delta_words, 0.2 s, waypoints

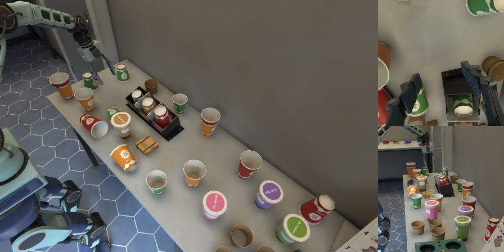R -393 760 936, 28 96 -5, 58 -13 80, 78. Base. Camera 915, 5 78 63, 100 -6 0

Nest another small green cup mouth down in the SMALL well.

R left 41 down 2 away 21 tipnear 2 ccw 9 open 3 B500500500
